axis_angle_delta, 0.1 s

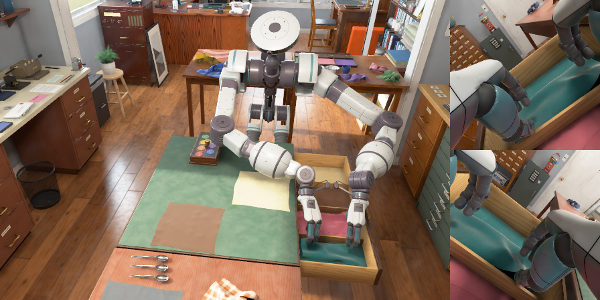R 915 215 743, 23 0 -97, 96 13 23, 27, tips 21 35 154, 30 82 154, 6 82 155. L 911 376 744, 24 0 -97, -97 11 -24, 26, tips 21 -35 153, 30 -81 155, 6 -82 155. Base. Camera 1984 13 1849, -83 -12 -55, -14 99 0

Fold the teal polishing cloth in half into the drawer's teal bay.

right position: -0.2 -0.1 1.2; rotation: 0.20 0.98 0.00 0.5; gripper: 3.4; thumb: 0.0 -0.6 0.0; index: 0.0 0.5 0.1; middle: 0.0 0.5 0.0
left position: -0.2 -0.1 1.3; rotation: 0.20 0.98 0.00 0.5; gripper: 3.5; thumb: 0.0 0.8 0.0; index: 0.0 -0.5 0.0; middle: 0.0 -0.4 0.0
base: 0.0 0.0 0.0
